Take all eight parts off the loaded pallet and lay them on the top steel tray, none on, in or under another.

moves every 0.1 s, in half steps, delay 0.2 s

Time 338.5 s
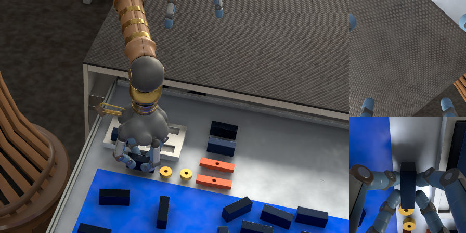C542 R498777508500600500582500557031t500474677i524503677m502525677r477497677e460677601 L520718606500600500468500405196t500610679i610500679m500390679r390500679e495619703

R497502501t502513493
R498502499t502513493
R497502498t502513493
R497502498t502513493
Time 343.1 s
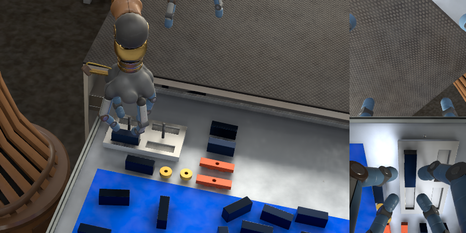C542 R487764529501600499583500556052t500465679i536500679m500536679r464500679e453667624 L520718606500600500468500405196t500610679i610500679m500390679r390500679e495620703

R496508500
R496502500
hold
hold
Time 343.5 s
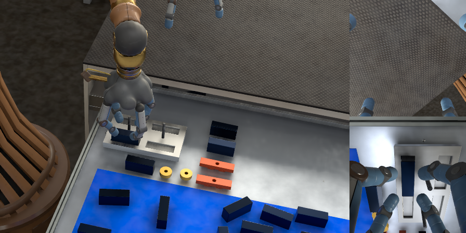C542 R487769529500600500583500556052t500465679i536500679m500536679r464500679e453670624 L520718606500600500468500405196t500610679i610500679m500390679r390500679e495620703

R498504499
R498508499
R498514499e500518496
R498518499e500520496
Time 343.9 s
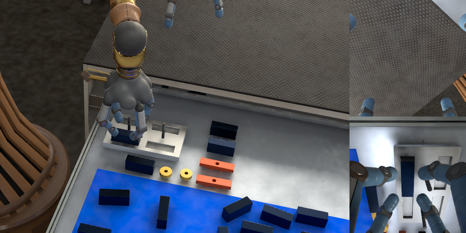C542 R487769530500600500582500557052t500465679i536500679m500536679r464500679e453670624 L520718606500600500468500405196t500610679i610500679m500390679r390500679e495619703

R496518500e500518496
R496516500
R497514498
R497510498
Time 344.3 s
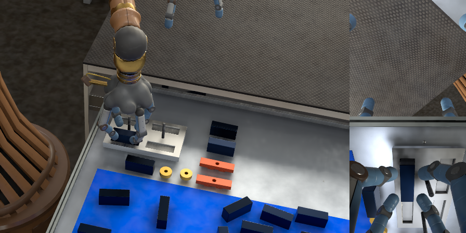C542 R487773530500600500583500557052t500465679i536500679m500536679r464500679e453673624 L520718606500600500468500405196t500610679i610500679m500390679r390500679e495620703

R498504499
hold
hold
hold
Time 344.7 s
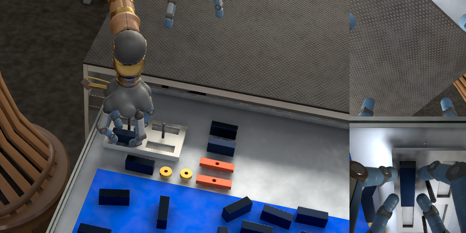C542 R487776530500600500583500557052t500465679i536500679m500536679r464500679e453674624 L520718606500600500468500405196t500610679i610500679m500390679r390500679e495620703

Rt500505500i495500500m500495500r505500500
hold
Rt500505500i495500500m500494500r505500500
Rt500505500i495500500m500494500r505500500
Rt500505500i495500500m500494500r505500500
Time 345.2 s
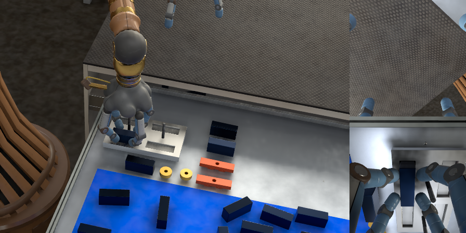C542 R487775530500600500582500557043t500469679i532500679m500532679r468500679e453674624 L520718606500600500468500405196t500610679i610500679m500390679r390500679e495620703

Rt500499500i495500500m500494500r505500500
Rt500503498i495500498m500494497r504500498
Rt500509496i488499494m499487493r512501494
Rt500515493i482499490m499482489r518501490
Rm498483491
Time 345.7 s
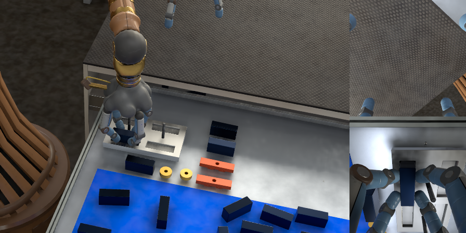C542 R487775530500600500582500557038t500470679i528500680m501527680r471499680e453674624 L520718606500600500468500405196t500610679i610500679m500390679r390500679e495620703

Ri484497491m496484491r516503491
Rt500514493i482495491m495482491r516505492
Ri483494491
Ri483493491m494482491r515506492
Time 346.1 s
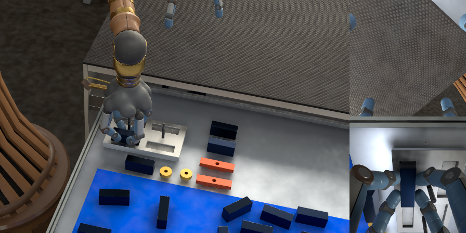C542 R487776530500600500582500557031t500474678i525503677m503524677r476497677e452674624 L520718606500600500468500405196t500610679i610500679m500390679r390500679e495620703

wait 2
R498494499i483492491m493483491r515507492
R498490499
R498488499i483490491r515508492
R498488499
R497486498
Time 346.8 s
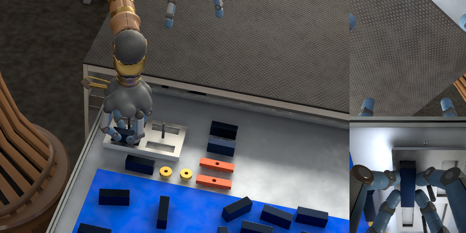C542 R487775530500600500582500557031t500474678i525503677m503524677r476497677e453674624 L520718606500600500468500405196t500610679i610500679m500390679r390500679e495620703

R496488500i483489491m492483491r515509492
hold
hold
Ri483488490m491483490r515510492
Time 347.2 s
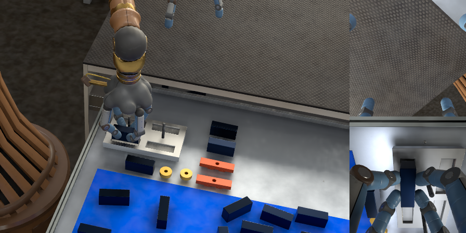C542 R487773530500600500582500557031t500474678i525502677m503524677r476497677e453673624 L520718606500600500468500405196t500610679i610500679m500390679r390500679e495620703

hold
R497494498i483487490m490483491
R497488498
R495478497
R493470493m489483491r515511492
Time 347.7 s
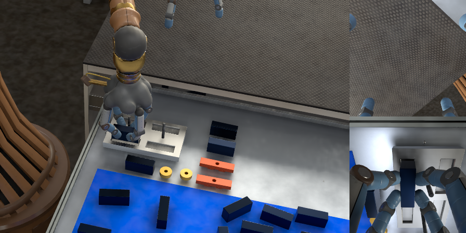C542 R487772530500600500582500557031t500474678i525502677m503524677r476497677e453672624 L520718606500600500468500405196t500610679i610500679m500390679r390500679e495620703

R486470484
R477476469
R471484459
R469492455t501514493m488483491r515512492
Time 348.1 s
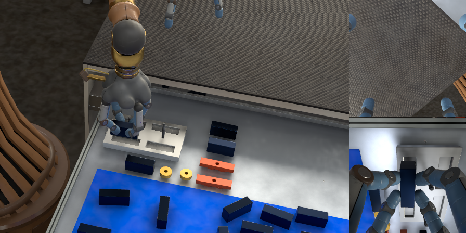C542 R486767528500600500582500557031t500474678i525502677m502524677r476498677e453669624 L520718606500600500468500405196t500610679i610500679m500390679r390500679e495620703

R469498455
R471504456
R475516461t501514493r515513492
R478532470
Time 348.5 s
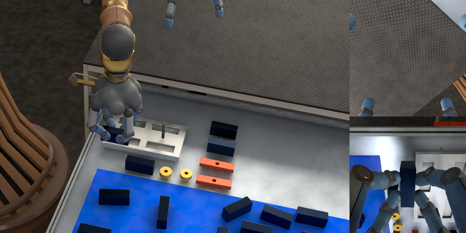C542 R480765519500600500582500557031t500474678i525502677m502524677r476498677e456669617 L520718606500600500468500405196t500610679i610500679m500390679r390500679e495620703

R485540482
R494538491e500534488
R497530498t501514492m487483490r516513491
R496522500
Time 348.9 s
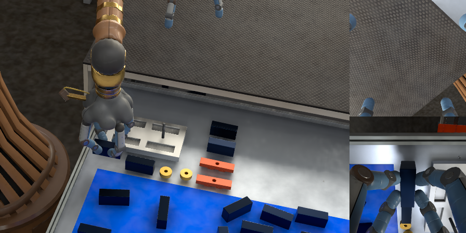C542 R476772512500600500582500557031t500474678i525502677m502524677r475498677e458673611 L520718606500600500468500405196t500610679i610500679m500390679r390500679e495620703

R496510500
R497502501
hold
hold
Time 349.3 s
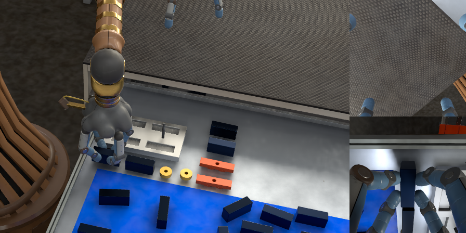C542 R475777512500600500582500557031t500474678i524502677m502524677r475498677e458677611 L520718606500600500468500405196t500610679i610500679m500390679r390500679e495619703

hold
R498500499
R498502499
R497502498
R497502498t501515492i484486491
R496502500
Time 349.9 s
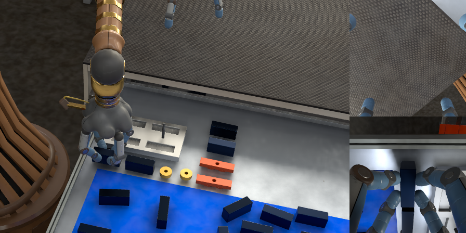C542 R475778512500600500582500557031t500474678i524502677m502524677r475498677e458677611 L520718606500600500468500405196t500610679i610500679m500390679r390500679e495620703

R497502501
R498502499
R498502499
R498502499
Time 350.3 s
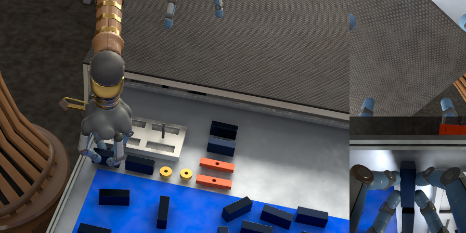C542 R475779512500600500583500557031t500474678i525502677m502524677r475498677e458678611 L520718606500600500468500405196t500610679i610500679m500390679r390500679e495620703

R497504501
R498498499
hold
hold
Rt501515492
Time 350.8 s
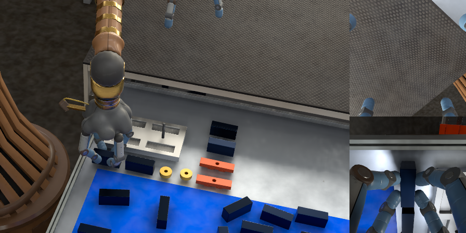C542 R476779512500600500583500557031t500474678i525502677m502524677r475498677e458678610 L520718606500600500468500405196t500610679i610500679m500390679r390500679e495620703

Rt501515492
Rt501515492
Rt501511494i487495493m495486493r512505494
Rt500504498i496496498m496495498r504504498
Rt500499500i501500500m500501500r499500500
Rt500499500i501499500r499501500
R497500501t500498500i502499500m499502500r498501500
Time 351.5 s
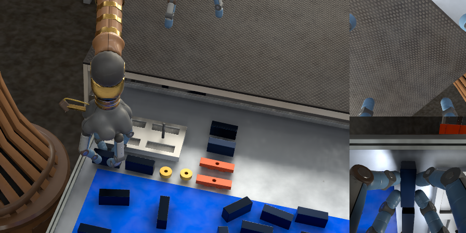C542 R476779512500600500582500557031t500474678i525503677m502524677r475497677e458678610 L520718606500600500468500405196t500610679i610500679m500390679r390500679e495620703

Rt500498500i502499500m499502500r498501500
Rt500494500i507498500m498508500r493502500
Rt500492501i509497501m498509501r491503501
Rt500494501i507498501r492503501
Rt500498500r496501501
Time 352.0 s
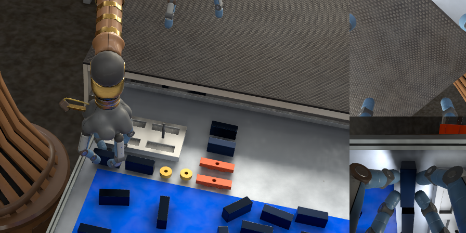C542 R476779512500600500583500557039t500470678i529503677m502528678r472497677e458678610 L520718606500600500468500405196t500610679i610500679m500390679r390500679e495620703

Ri501499501
Rm499501500
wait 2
R497492498t500493501i507500500m500506501r493500501
R498484499t500488501i512500500m500512501r488500501
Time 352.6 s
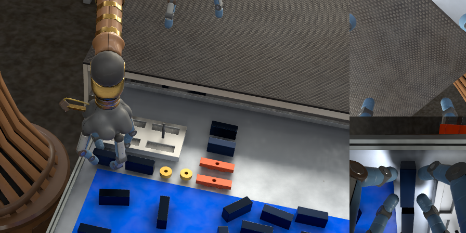C542 R476779512500600500582500557052t500465678i536500679m500536679r464500678e458678610 L520718606500600500468500405196t500610679i610500679m500390679r390500679e495620703

R497474501t500484500i517500500m500517500r483500500
R499462502t500483500i518500500m500518500r482500500
R497448501t500482500i519500500m500519500r482500500
R494438499t500482500i519500500m500519500r482500500
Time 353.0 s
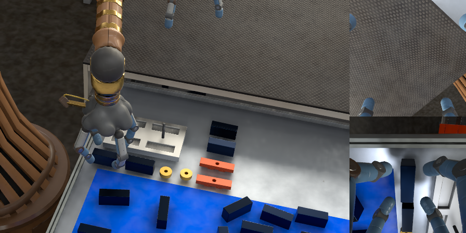C542 R476775512500600500582500557079t500450679i549500679m500549679r451500679e458676611 L520718606500600500468500405196t500610679i610500679m500390679r390500679e495620703

R493432493t500482500i518500500m500519500r481500500
R489428487t500483500i518500500m500518500r481500500
R485430479t500483500i518500500m500518500r481500500
R476434471t500483500i519500500m500518500r482500500
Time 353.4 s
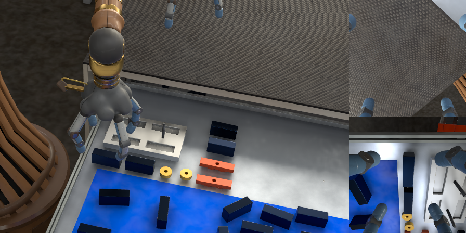C542 R475761512500600500583500557125t500427679i571500679m500572679r429500679e458668612 L520718606500600500468500405196t500610679i610500679m500390679r390500679e495620703

R469438462t500482499i519500499m500518499r482500499
R465444457t500483499i518500499m500518499r482500499e511480462
R463446456t500485500i518500499m500518499r482500499e511482460
R462446455t500489501m500513500e511480460
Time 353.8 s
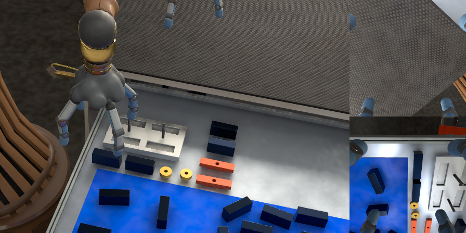C542 R470747505501600500582500557170t500405679i595500679m500594679r406500679e460660608 L520718606500600500468500405196t500610679i610500679m500390679r390500679e495620703

R462446455i506500500
R463446456t500497499
R465452462t500499499
R468452464
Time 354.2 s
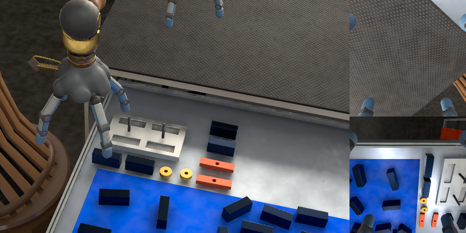C542 R462735495500600500582500557196t500391679i610500678m500610679r391500678e462654600 L520718606500600500468500405196t500610679i610500679m500390679r390500679e495619703

R474460470
R479470477
R485478486
R487486490
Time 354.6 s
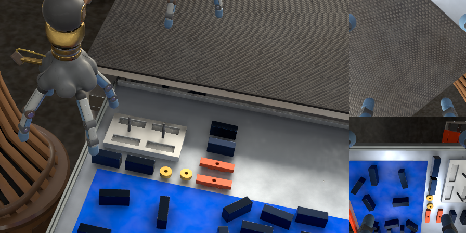C542 R456726488500600500582500557196t500390678i610500679m500610679r391500678e463649592 L520718606500600500468500405196t500610679i610500679m500390679r390500679e495619703

R494494494
R497498498
hold
hold
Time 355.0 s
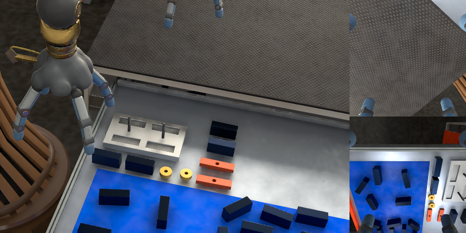C542 R455723486500600500582500557196t500390678i610500679m500610679r391500678e463647590 L520718606500600500468500405196t500610679i610500679m500390679r390500679e495619703

hold
hold
hold
hold
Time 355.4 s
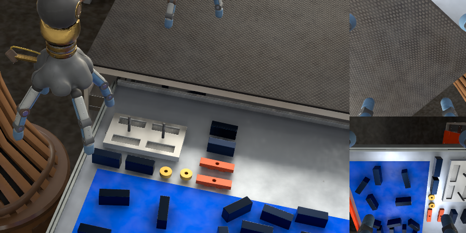C542 R455723486500600500582500557196t500390678i610500679m500610679r391500678e463647590 L520718606500600500468500405196t500610679i610500679m500390679r390500679e495619703

hold
hold
hold
hold
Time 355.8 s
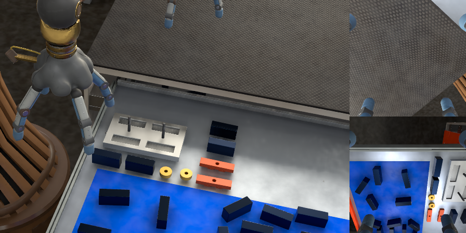C542 R455723486500600500582500557196t500390678i610500679m500610679r391500678e463647590 L520718606500600500468500405196t500610679i610500679m500390679r390500679e495619703

done
